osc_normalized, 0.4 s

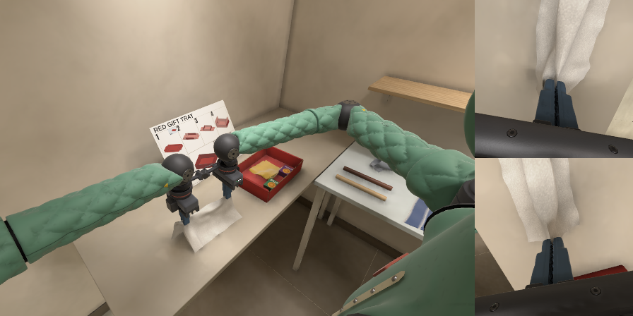R 655 -29 97, 0 0 -100, 99 12 0, 2. L 637 150 98, 0 0 -100, -99 -11 0, 2. Base. Camera 150 326 701, 64 -50 -58, -60 -80 3

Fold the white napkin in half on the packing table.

[0.275, -0.049, 0.198, 0.003, 0.001, 0.027, 0.94, 0.238, -0.052, 0.200, -0.005, -0.002, 0.038, 0.93, 0.000, 0.000, 0.000]
